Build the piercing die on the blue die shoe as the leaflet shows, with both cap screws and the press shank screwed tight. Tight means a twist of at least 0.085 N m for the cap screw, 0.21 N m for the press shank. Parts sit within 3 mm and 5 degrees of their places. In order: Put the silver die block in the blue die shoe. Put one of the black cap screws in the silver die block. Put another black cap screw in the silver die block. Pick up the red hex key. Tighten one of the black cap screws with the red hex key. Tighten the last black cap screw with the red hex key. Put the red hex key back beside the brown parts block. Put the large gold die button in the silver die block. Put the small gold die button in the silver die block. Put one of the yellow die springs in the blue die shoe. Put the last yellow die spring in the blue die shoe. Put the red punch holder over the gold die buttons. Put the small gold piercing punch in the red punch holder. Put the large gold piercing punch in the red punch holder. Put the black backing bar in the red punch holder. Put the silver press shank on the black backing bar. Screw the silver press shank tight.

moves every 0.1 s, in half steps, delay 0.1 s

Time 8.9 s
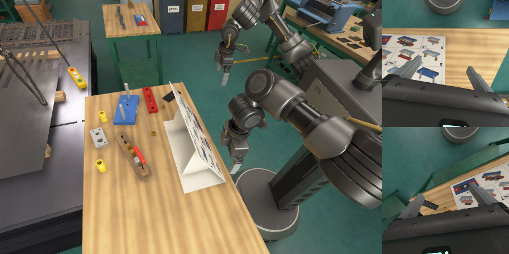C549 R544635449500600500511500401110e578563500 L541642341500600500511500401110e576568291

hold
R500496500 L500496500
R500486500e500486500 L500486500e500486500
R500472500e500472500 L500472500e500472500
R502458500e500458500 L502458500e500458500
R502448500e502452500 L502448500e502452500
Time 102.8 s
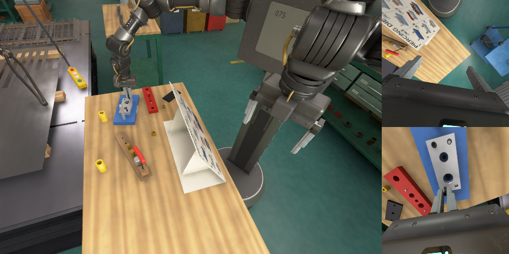C549 R423684461500600500400500492009e459573491 L550586320500600500575500434110e609513308

R502504498
R502504500
hold
R500502500
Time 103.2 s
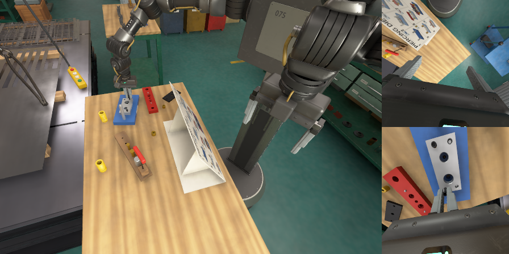C549 R423685461500600500400500492009e459574490 L550586320500600500575500434110e609513308

R500504500
hold
R502504498
hold
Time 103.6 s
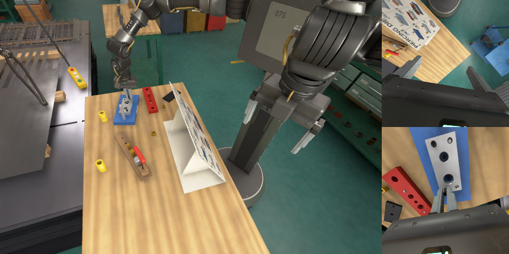C549 R423686461500600500400500492009e459574490 L550586320500600500575500434110e609513308

R500504500
R500504500
R500504500
R500504500
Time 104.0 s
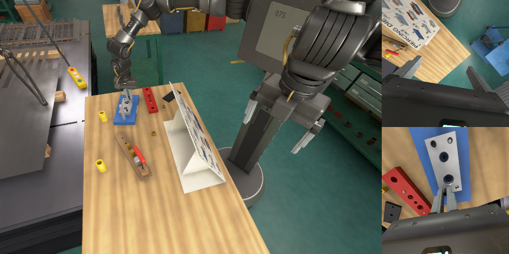C549 R423686461500600500400500492009e459575490 L550586320500600500575500434110e609513308

R500504500
R500504500
R500504500
R500504500
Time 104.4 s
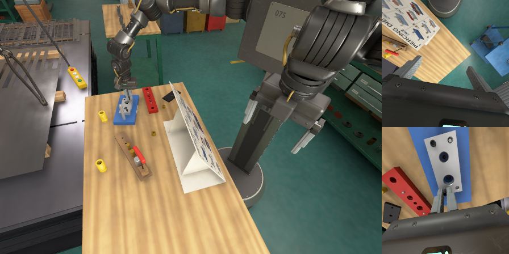C549 R423687461500600500400500492009e459575489 L550586320500600500575500434110e609513308

R500504500
hold
R500502500
R500502498
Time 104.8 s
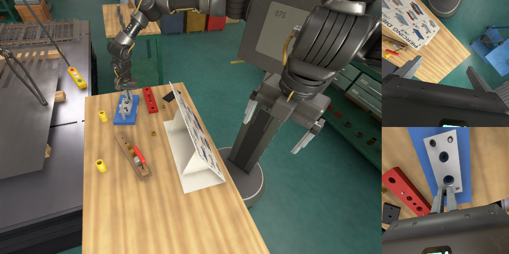C549 R423688461500600500400500492009e459576489 L550586320500600500575500434110e609513308

R500504498
hold
R500502498
hold
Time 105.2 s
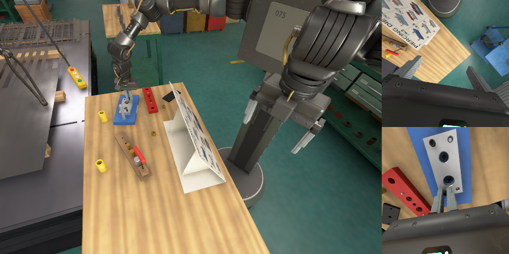C549 R423689461500600500400500492009e459576488 L550586321500600500575500434110e609513308

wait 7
R500500498500500500517
hold
hold
hold
hold
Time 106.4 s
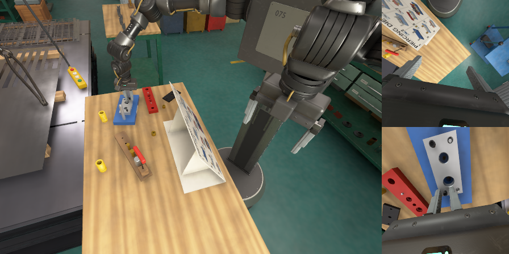C549 R423689460500600500400500492026e458576488 L550586320500600500575500434110e609513308

hold
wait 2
R500496500
R500490500
R500482500
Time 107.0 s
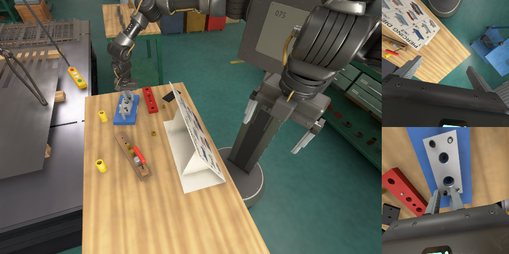C549 R423689461500600500400500492026e458576488 L550586320500600500575500434110e609513308

R500474502
R503466504
R502458502
R502452502
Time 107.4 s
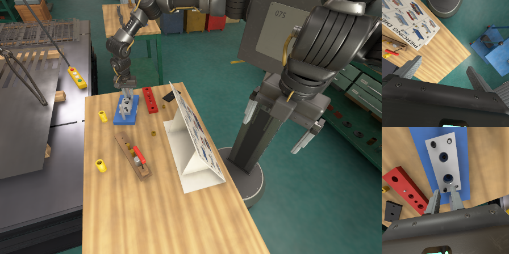C549 R423684461500600500400500492026e459573491 L550586320500600500575500434110e609513308

R500446500
R500446500e503466518
R500448502
R500456502
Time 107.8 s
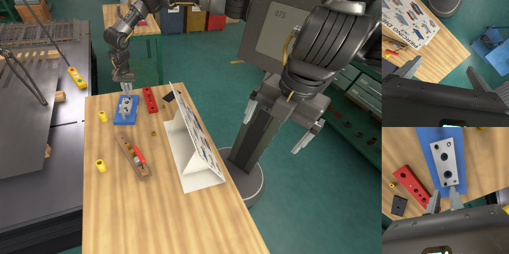C549 R423674461500600500400500492026e459568495 L550586320500600500575500434110e609513308

R500464502
R500474500
R500486500
hold
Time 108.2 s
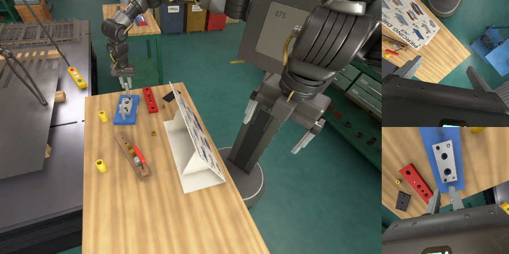C549 R423667461500600500400500492026e460564497 L550586320500600500575500434110e609513308

hold
hold
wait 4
R505496483500498500505
R511492466500496500504
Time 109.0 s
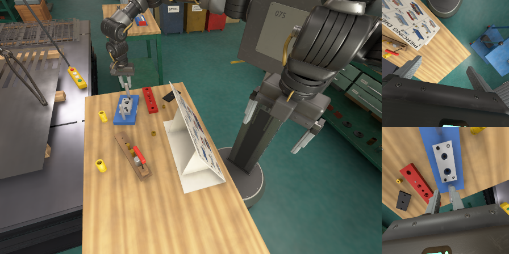C549 R423666461500600500400500492026e460564497 L550586320500600500575500434110e610513308

R517486441498492500500
R521482428500490500500
R525480417500490502503
R526480415500488502505
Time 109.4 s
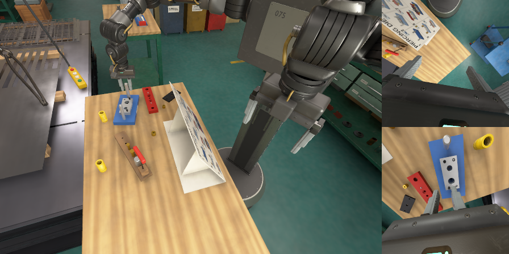C549 R426664450500600500401500487030e458563493 L550586321500600500575500434110e610513308

R525480417500488500500
R523480417500488500500
R524480415500488500500
R528482414500490500505
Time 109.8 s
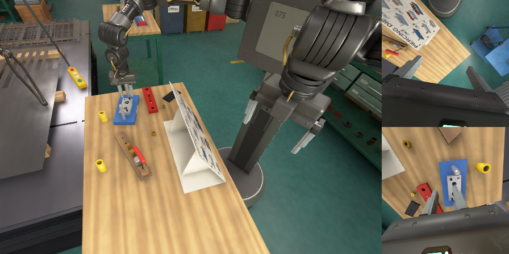C549 R431660434500600500402500479035e456562483 L550586320500600500575500434110e609513308

R526482413500490500500e495486430
R524482415500488500500
R523478417500488500500
R523478417500488498505
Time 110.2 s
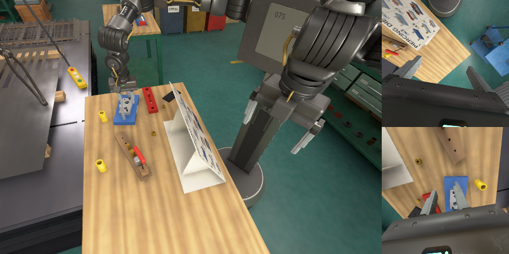C549 R436657417500600500404500472040e455560470 L550586320500600500575500434110e610513308

R521480419500490500500
R523482417500488500500
R525486419500488500500
R531490416500488500500
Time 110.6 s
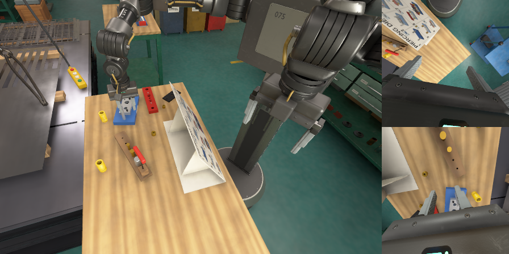C549 R440653401500600500407500464045e456558456 L550586321500600500575500434110e610513309

R533494418500488500500
R535496415498486500500
R533496418498486500500
R533496418500486500500
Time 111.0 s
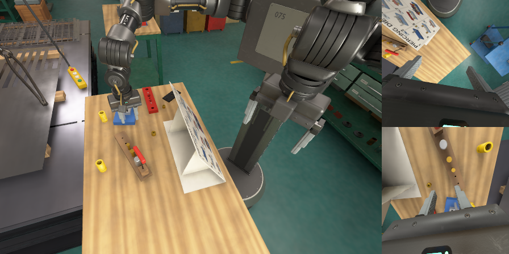C549 R446652385500600500410500457045e459558442 L550586320500600500575500434110e610513309

R531496418500488500500
R533498416500488500500
R533498418500488500500
R535498417500486500500
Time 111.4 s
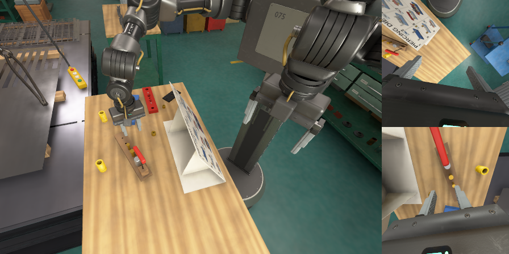C549 R452651369500600500414500449045e464559426 L550586320500600500575500434110e610513309

R533498420500486500500
R530500424498488502500
R524510437
R519518456
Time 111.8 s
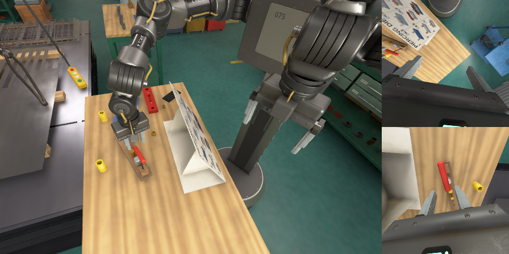C549 R459651354500600500419500442045e474560411 L550586320500600500575500434110e610513309

R509516478500500500500
hold
hold
hold
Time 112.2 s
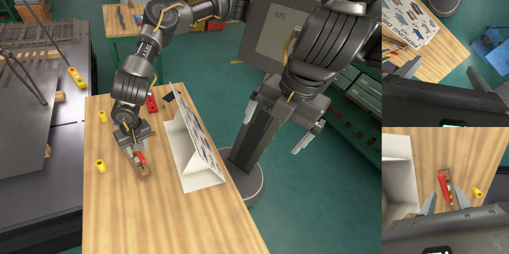C549 R460654350500600500419500442045e479563404 L550586320500600500575500434110e610513309

hold
hold
hold
hold
hold
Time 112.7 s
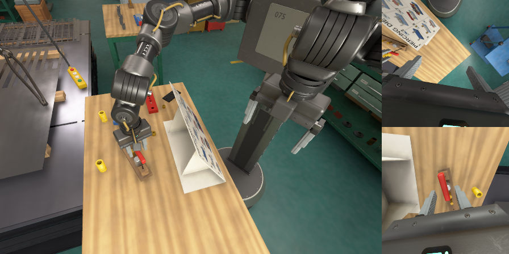C549 R460654350500600500419500442045e479562405 L550586320500600500575500434110e610513309

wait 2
R502510500500498500491
R504524501500496500487
R504536501
R500542502500498500489
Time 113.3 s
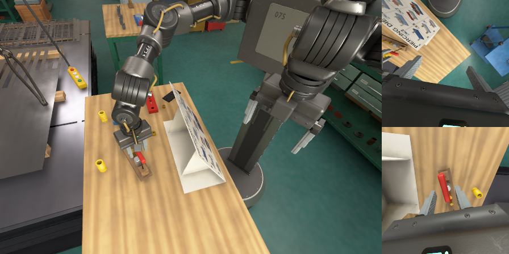C549 R461656350500600500419500441041e479564404 L550586320500600500575500434110e610513309

R498542500
R498538500
R500528500
R500518500
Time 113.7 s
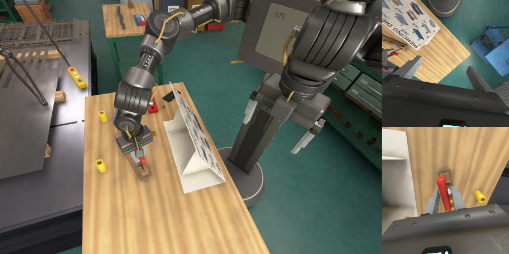C549 R460663350500600500420500440030e481569403 L550586320500600500575500434110e610513309

hold
hold
hold
R500500500500500500470
hold
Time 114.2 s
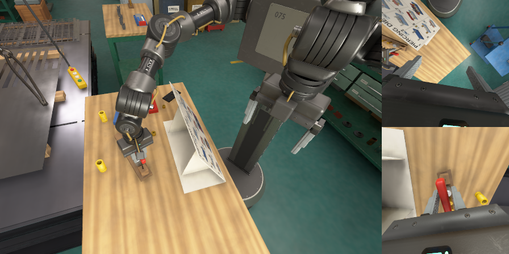C549 R460666350500600500420500440030e482571403 L550586320500600500575500434110e610513309

hold
hold
hold
hold
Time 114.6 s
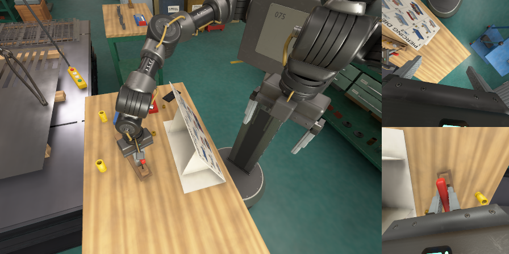C549 R460666350500600500420500440015e482571403 L550586320500600500575500434110e610513309

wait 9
R502496500
R502492500
R502486500
R500484500
R500480500
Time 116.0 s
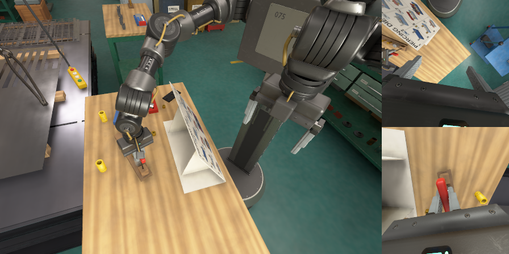C549 R461664350500600500420500440015e481570403 L550586320500600500575500434110e610513309

R500478500
R500472500
R500470500
R500466500
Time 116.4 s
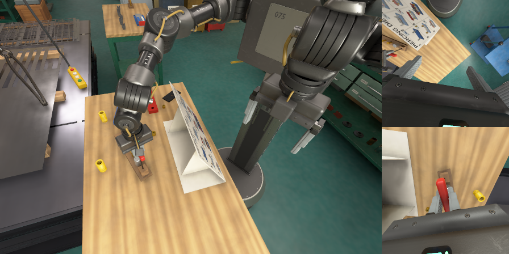C549 R461660350500600500420500440015e480567403 L550586320500600500575500434110e610513309

R500466500
R500464500
R500466502
R500466502
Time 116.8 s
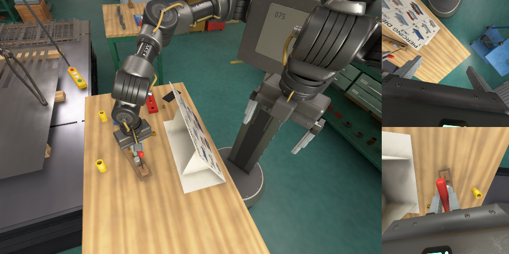C549 R460653350500600500420500440015e479563405 L550586320500600500575500434110e610513309

R500468502
R502472502
R502474502
R500482502
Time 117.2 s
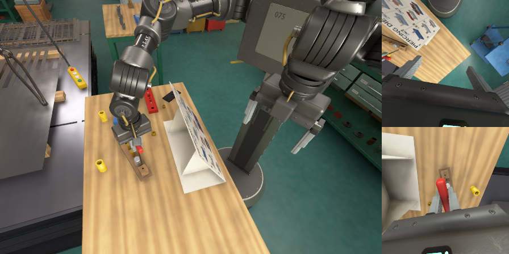C549 R461647350500600499420500440015e478558406 L550586320500600500575500434110e610513309

R500488500
R500494500
hold
hold
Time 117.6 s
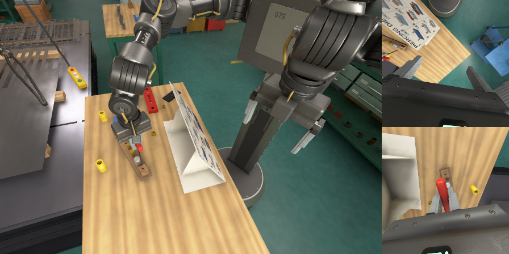C549 R461645350500600500420500440015e478557406 L550586320500600500575500434110e610513309

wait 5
R496500513500502500500
R491500530
R486500551500504500500
R484498565500506500500
R479500572500508500500
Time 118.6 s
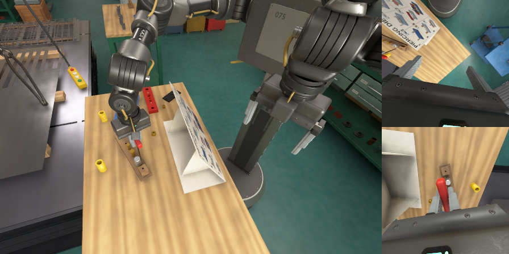C549 R459646355500600500419500441015e474556411 L550586320500600500575500434110e610513309

R478502573502506498500
R479502572502506498500
R482500574500506500500
R481500572500506500500
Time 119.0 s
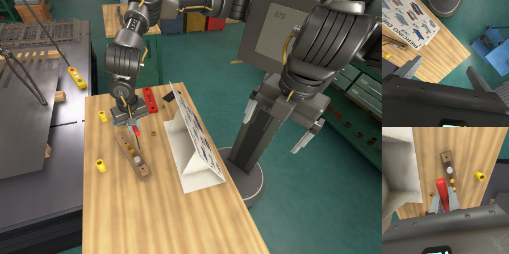C549 R455646369500600500417500445015e466555425 L550586321500600500575500434110e610513309

R480502574500506500500
R479502572500506500500
R479502572500508500500
R479500572502508500500
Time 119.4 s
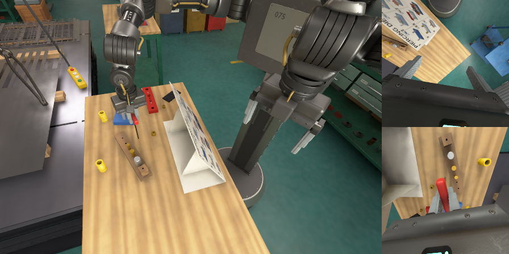C549 R451646382500600500415500448015e460555439 L550586320500600500575500434110e610513308

R479500572502506500500
R479502572500506500500
R480502574500506500500
R478502575500506500500
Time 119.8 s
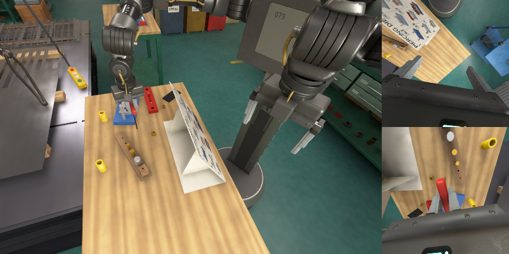C549 R447646396500600500412500452015e456554452 L550586320500600500575500434110e610513309

R478502573502506500500
R475504571502508500500
R473504567500508500500
R471506568500508500500
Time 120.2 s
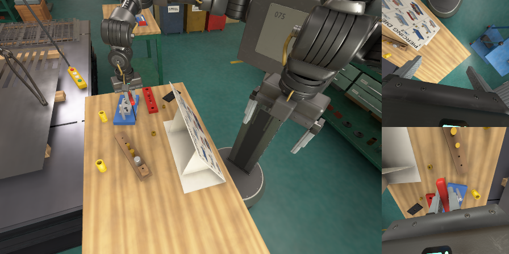C549 R443647410500600500410500456015e455555465 L550586321500600500575500434110e610513309

R471508568500506500500
R469510568500506500500
R468512566500506500500
R469512568500508500500
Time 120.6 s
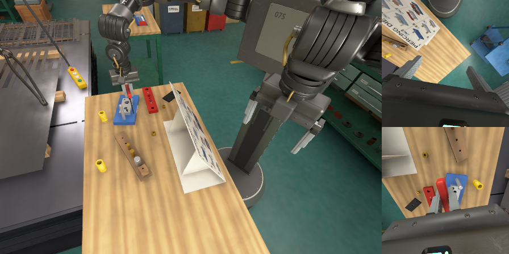C549 R437649423500600500408500460015e455556476 L550586320500600500575500434110e610513308

R468512564500506500500
R456518552500504500500e504506524
R447524533
R458528515
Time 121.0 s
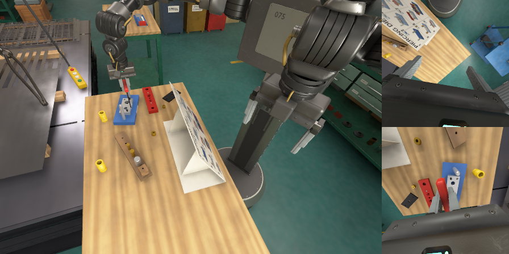C549 R430651435500600500407500464015e456558484 L550586321500600500575500434110e610513309

R476526504
R494518501
hold
hold
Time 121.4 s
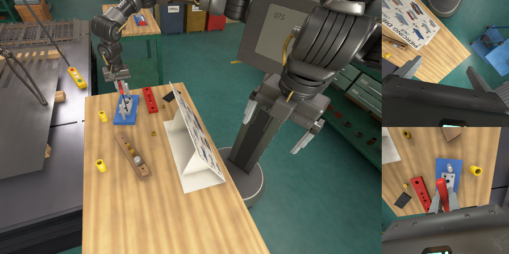C549 R424656437500600500407500464015e456560482 L550586320500600500575500434110e610513309

hold
hold
hold
hold
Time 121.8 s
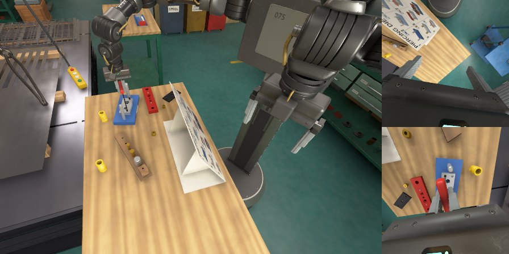C549 R424656438500600500407500464015e456560482 L550586321500600500575500434110e610513309

hold
hold
hold
hold
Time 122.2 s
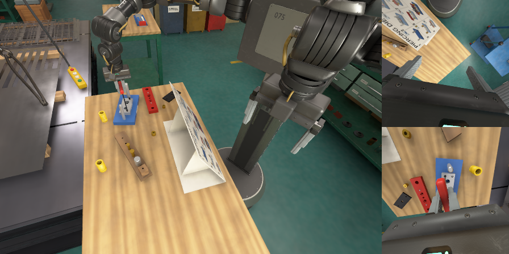C549 R424656438500600500407500464015e456560482 L550586320500600500575500434110e610513309

hold
hold
R502502498
R501502496
R501502496
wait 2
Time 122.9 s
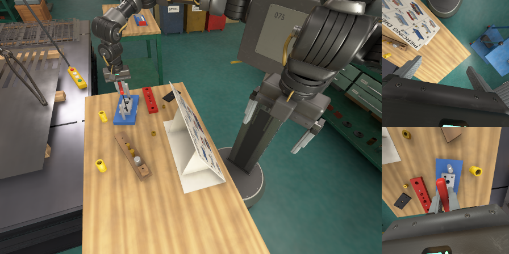C549 R424657437500600500407500464015e456560482 L550586320500600500575500434110e610513309

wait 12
R500498500
hold
hold
R502498500
hold
hold
hold
hold
hold
hold
hold
hold
hold
R500500500
R500502500
R500504500
hold
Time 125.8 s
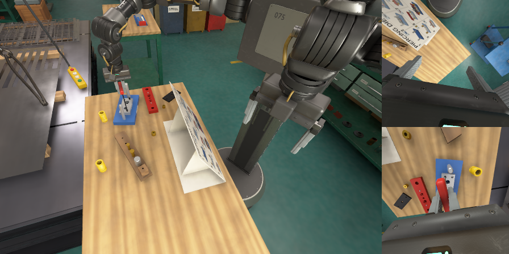C549 R424657437500600500407500464015e456560482 L550586320500600500575500434110e610513309

R500502500
R500502500
hold
R502502500
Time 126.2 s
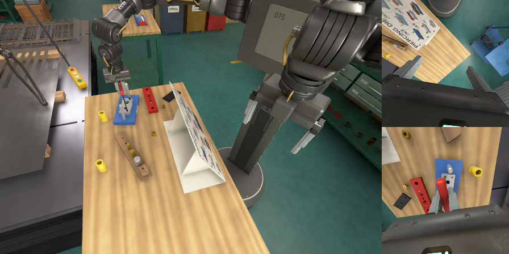C549 R424658437500600500407500464015e456561481 L550586320500600500575500434110e610513309

R502504500
hold
hold
R500500500
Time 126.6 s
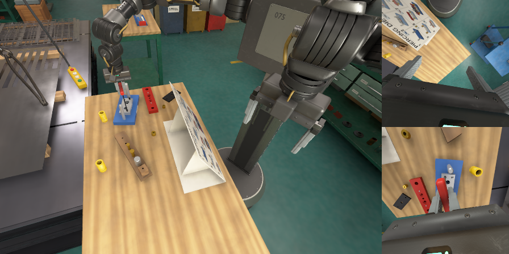C549 R425658437500600500407500464015e456561481 L550586320500600500575500434110e610513309

hold
hold
hold
hold
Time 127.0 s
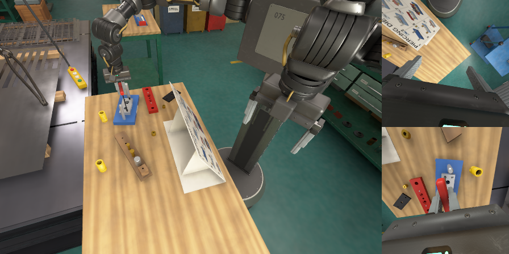C549 R424658437500600500407500464015e456561481 L550586320500600500575500434110e610513309

hold
R500502500
hold
hold
hold
R500504498
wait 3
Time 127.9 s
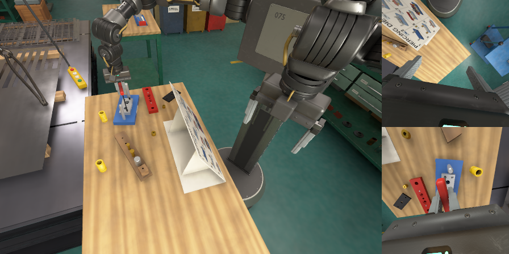C549 R424658437500600500407500464015e456561481 L550586321500600500575500434110e610513309

hold
R500502500
hold
R500504500
hold
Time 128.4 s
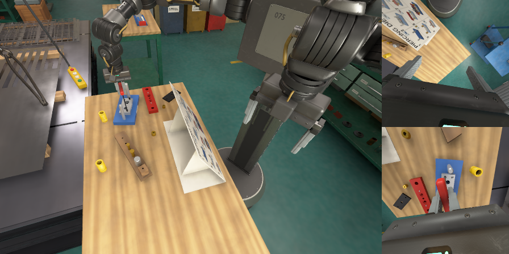C549 R424658437500600500407500464015e456561481 L550586321500600500575500434110e610513309

R500504500
R500502502
hold
R500504500
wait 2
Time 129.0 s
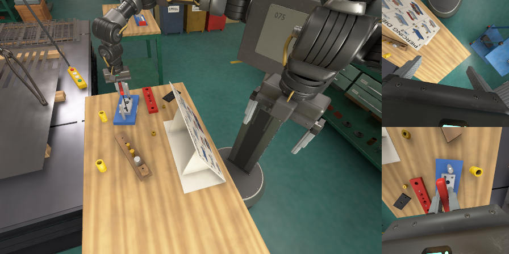C549 R424658437500600500407500464015e456561481 L550586320500600500575500434110e610513309

hold
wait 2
R498504498
hold
R500502500
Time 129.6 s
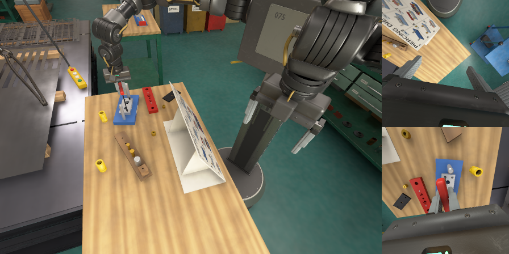C549 R424658437500600500407500464015e456561481 L550586320500600500575500434110e610513309

hold
R500504500
hold
hold
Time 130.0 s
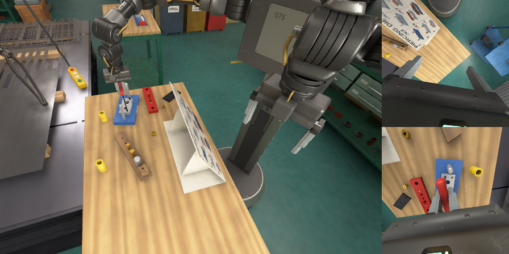C549 R424658437500600500407500464015e456561481 L550586320500600500575500434110e610513309

R502504500
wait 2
R500502500
hold
R500504500
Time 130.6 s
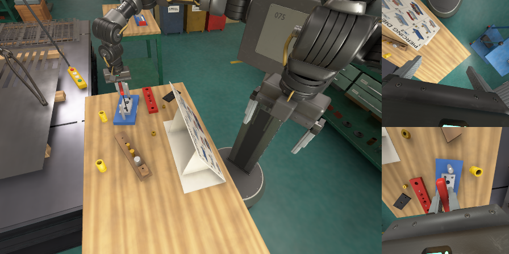C549 R425658437500600500407500464015e456561481 L550586320500600500575500434110e610513309

hold
hold
R500502500
hold
R500504500
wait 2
